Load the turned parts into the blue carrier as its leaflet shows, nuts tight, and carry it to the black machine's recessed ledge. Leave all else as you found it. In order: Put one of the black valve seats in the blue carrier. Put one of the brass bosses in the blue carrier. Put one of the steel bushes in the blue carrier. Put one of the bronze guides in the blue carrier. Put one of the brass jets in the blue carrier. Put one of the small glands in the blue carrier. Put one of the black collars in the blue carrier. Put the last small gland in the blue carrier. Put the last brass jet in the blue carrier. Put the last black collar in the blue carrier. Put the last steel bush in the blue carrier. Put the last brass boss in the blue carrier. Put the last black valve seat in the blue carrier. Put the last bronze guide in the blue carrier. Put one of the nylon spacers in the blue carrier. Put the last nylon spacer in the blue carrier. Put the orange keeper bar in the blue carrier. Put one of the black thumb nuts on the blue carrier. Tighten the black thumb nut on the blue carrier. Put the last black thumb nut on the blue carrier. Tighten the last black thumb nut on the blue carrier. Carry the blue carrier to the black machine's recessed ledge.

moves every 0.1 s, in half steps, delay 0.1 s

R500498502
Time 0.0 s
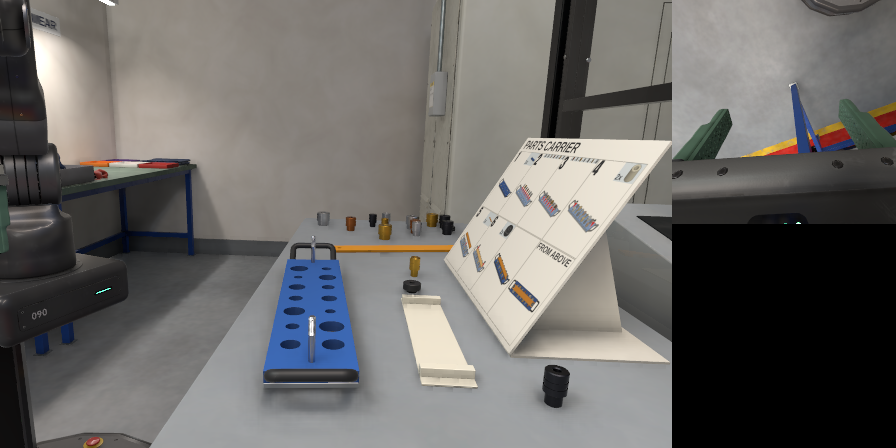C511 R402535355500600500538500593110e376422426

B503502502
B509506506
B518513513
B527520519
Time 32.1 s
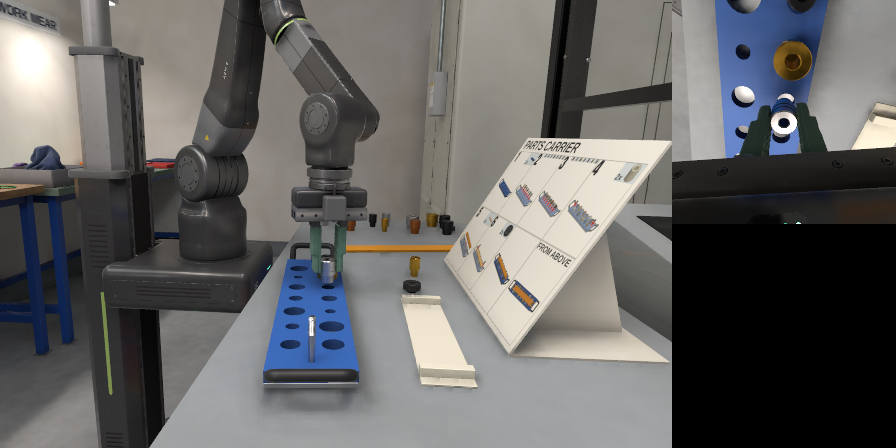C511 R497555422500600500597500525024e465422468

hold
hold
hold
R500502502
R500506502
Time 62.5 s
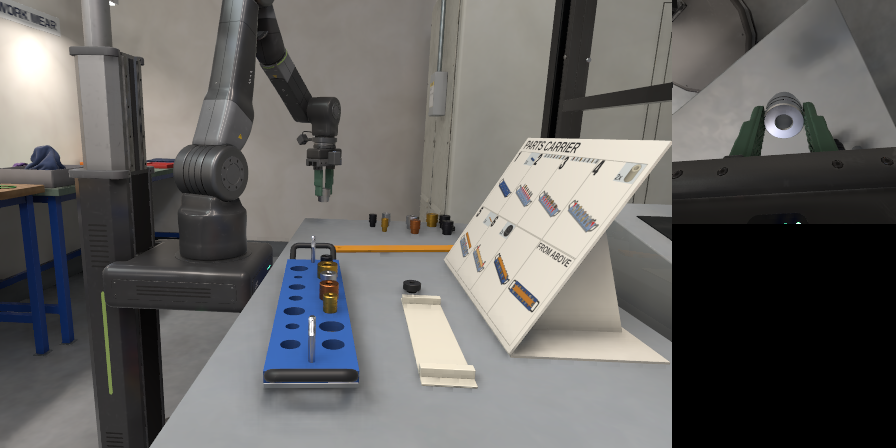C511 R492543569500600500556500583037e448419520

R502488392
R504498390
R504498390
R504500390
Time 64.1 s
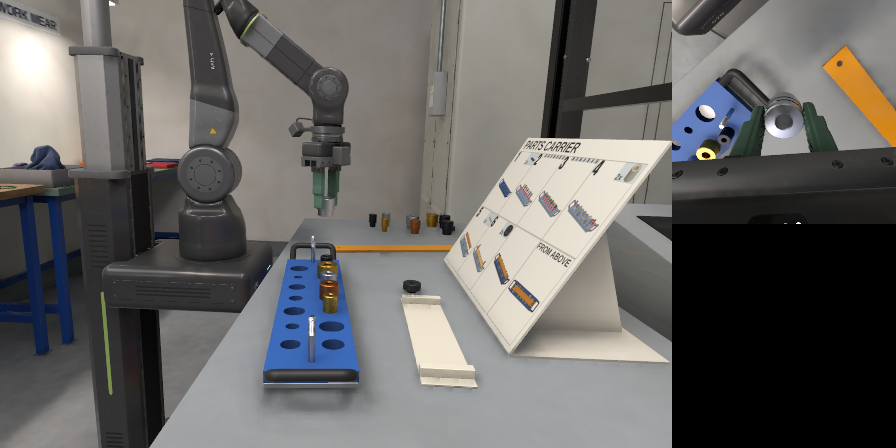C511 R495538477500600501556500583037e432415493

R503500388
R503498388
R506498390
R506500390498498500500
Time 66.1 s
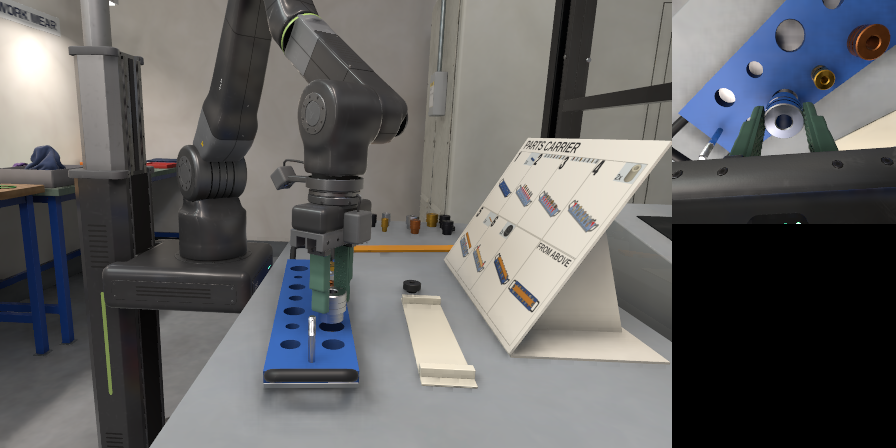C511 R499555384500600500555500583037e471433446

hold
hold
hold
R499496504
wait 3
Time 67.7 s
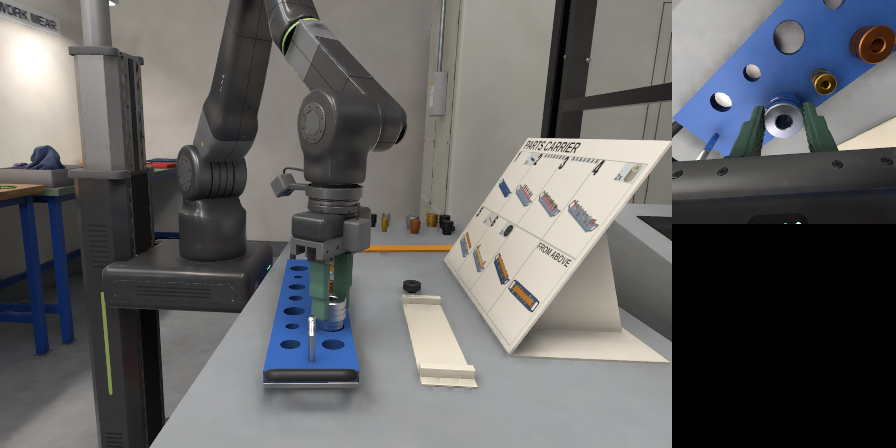C511 R499557385500600500555500583037e471434445

R498496502
hold
hold
hold
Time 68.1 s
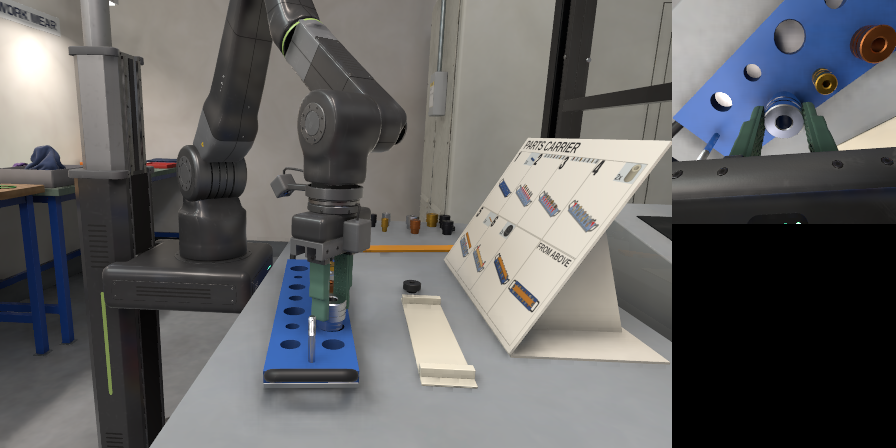C511 R499557384500600500555500583037e471434445

hold
R498492502
R498488502
R498488502
hold
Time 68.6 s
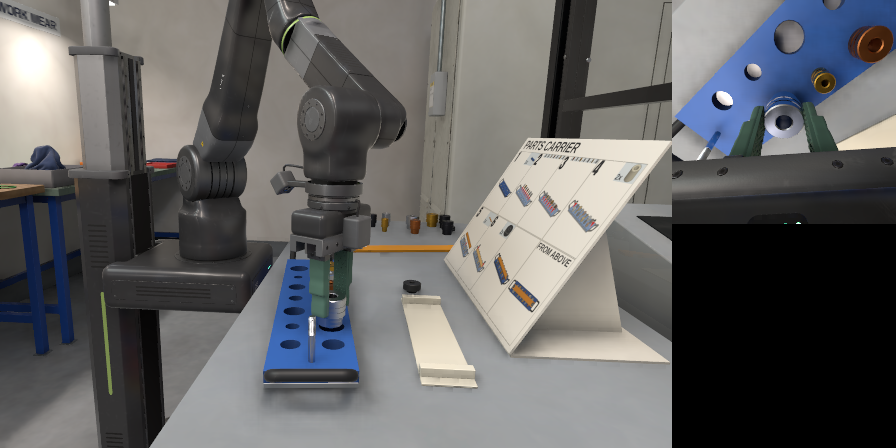C511 R499556385500600500555500583037e471433446

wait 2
R500498502
R500500500
R500502500
R498504502
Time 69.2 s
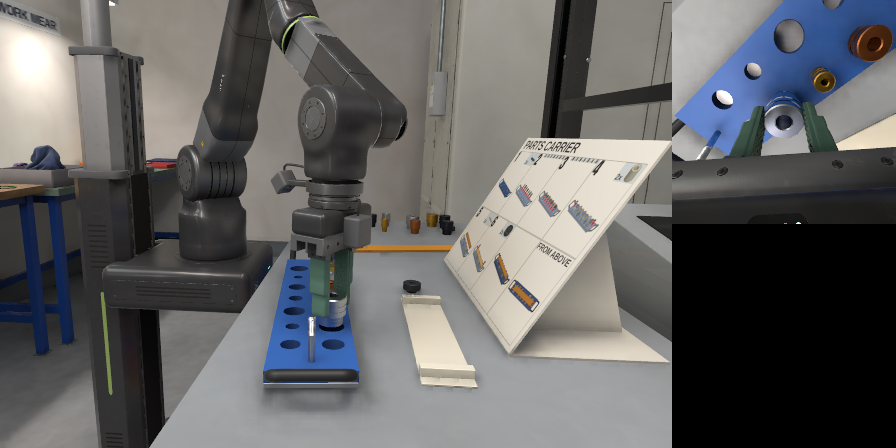C511 R499556384500600500555500583037e471433446

R498506502
R498508502
R498508502
R498510502
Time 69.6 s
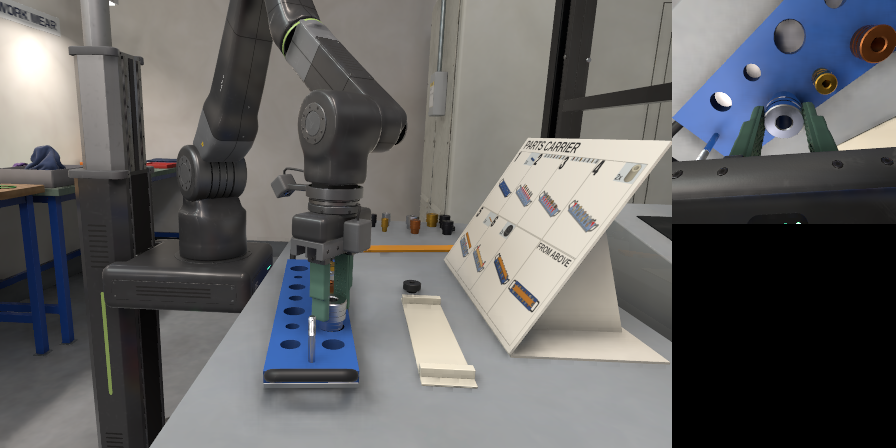C511 R499557384499600500555501583037e472434445

R498498502
hold
hold
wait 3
R498492502
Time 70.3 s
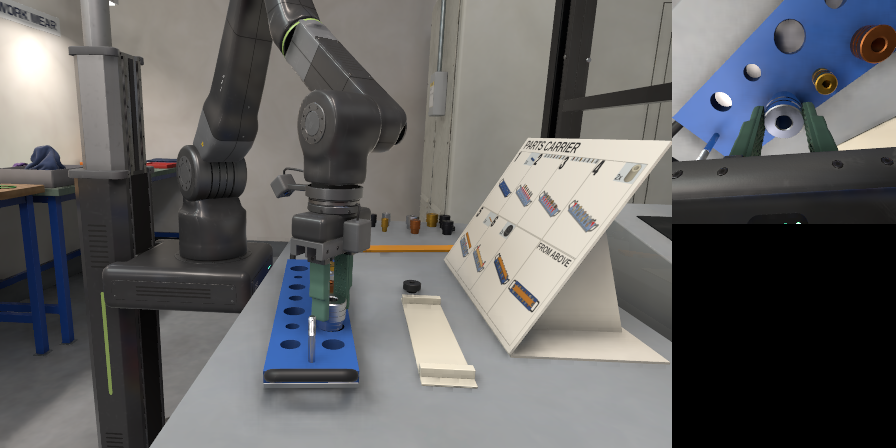C511 R499557384500600500555501583037e471434445

R498486502
R500486502
hold
R500496502500498500500
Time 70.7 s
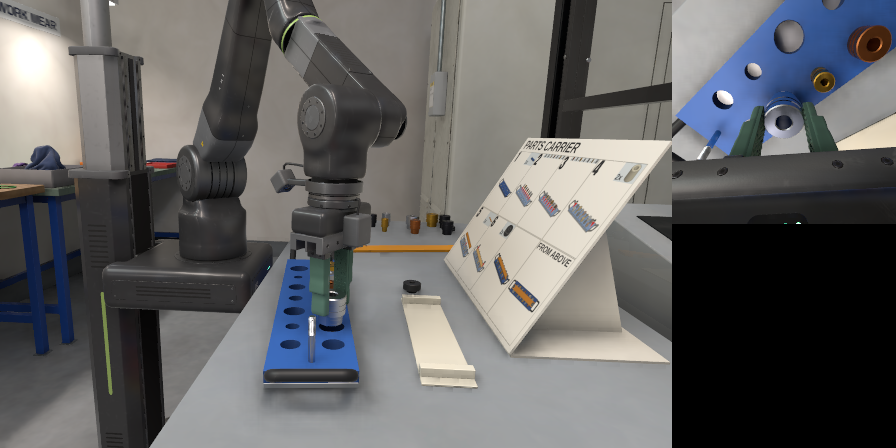C511 R499555385500600500555500583037e471433446

R498498500
hold
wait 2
R498498502
R498502502
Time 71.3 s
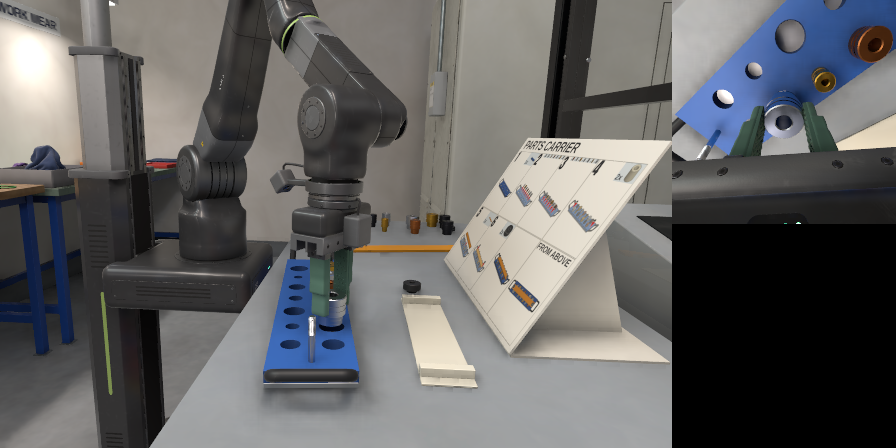C511 R499556384500600500554500584037e471433446

R498506502
R498508502
R498508502
R498508502
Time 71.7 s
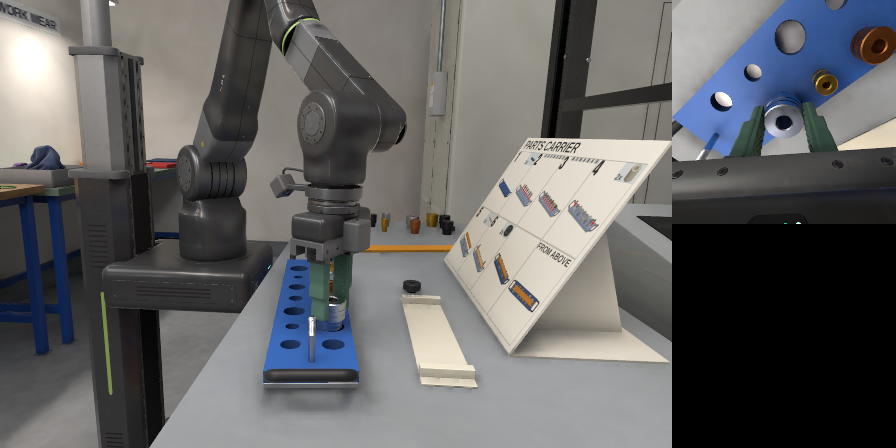C511 R499557384500600500554500584037e471434445

R498512502
R498498502
hold
hold
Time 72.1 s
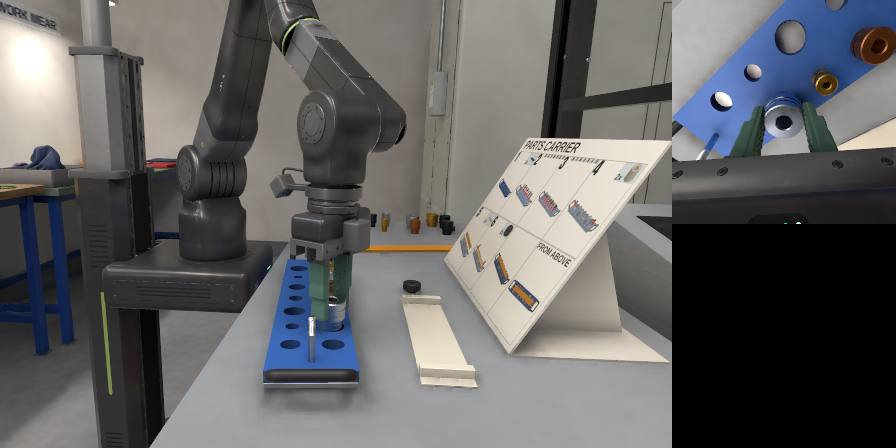C511 R499557384500600500554500584037e471434445

hold
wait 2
R498490502
R498484502
R500486502
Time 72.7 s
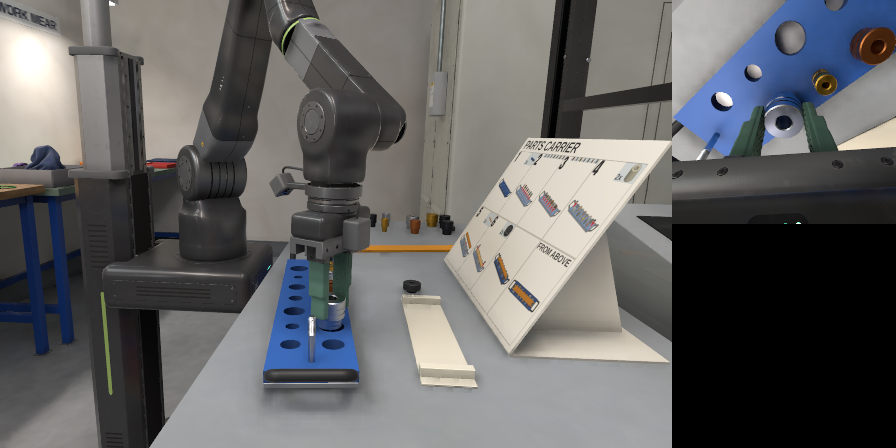C511 R499556384500600500554500584037e471433445

hold
hold
hold
R500498500497500496500
R500502498495500491500
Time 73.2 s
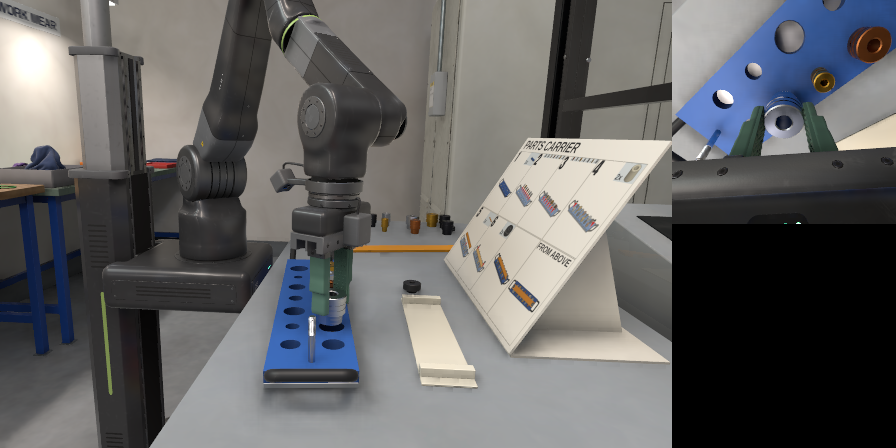C511 R499555385500600500554500584037e471433446

R500502500493500491500
hold
hold
hold
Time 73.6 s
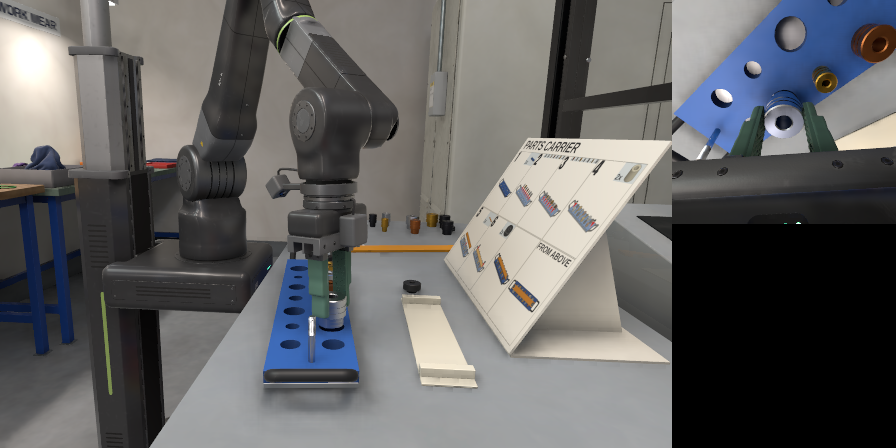C511 R499556384504600496554501584037e470432447

hold
R500502500
R500506500
R500508502
R498508502
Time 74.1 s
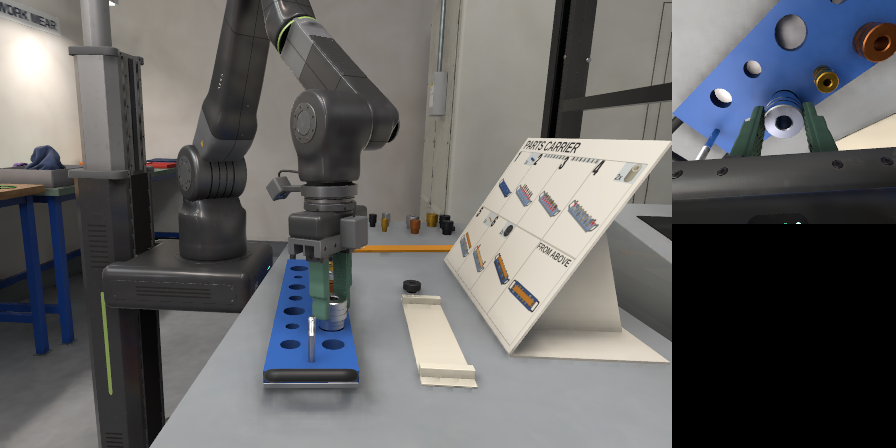C511 R499557384504600496554501584037e470433446

R498510502
R498508502
R498506502
R498506502
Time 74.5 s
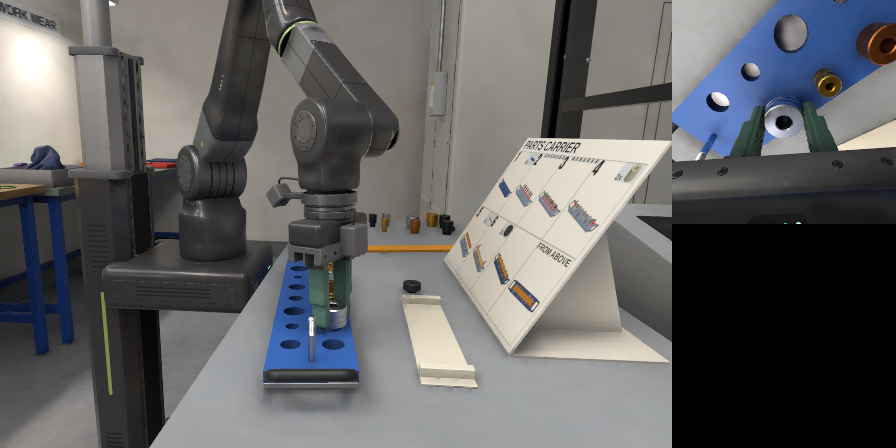C511 R499559384504600496554501584037e471434445

hold
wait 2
R500500502500500500514
R500500502500500500509
hold
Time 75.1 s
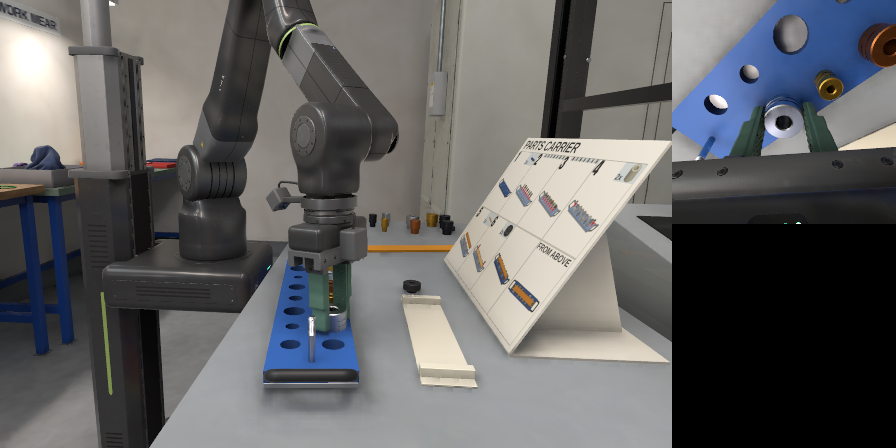C511 R499560384504600496554501584037e471434444

hold
hold
hold
R498484502
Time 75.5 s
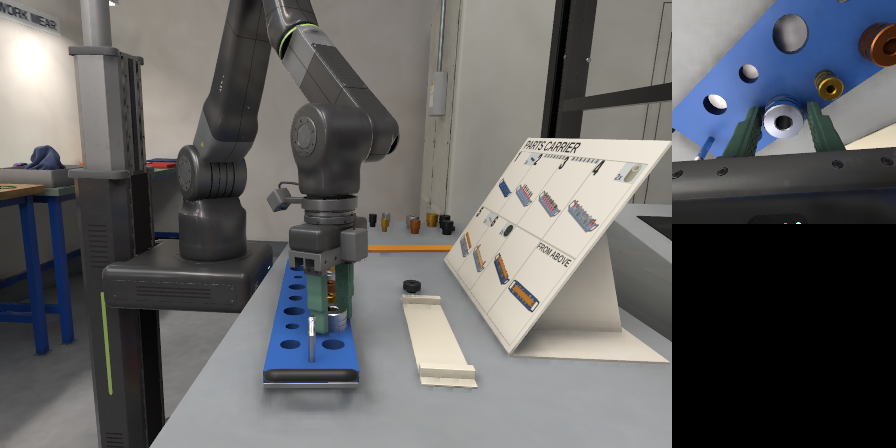C511 R499561384504600496554501584046e472434444

R498458502
R506436515500504500500
R516426540500508500500
R530438566500512500500
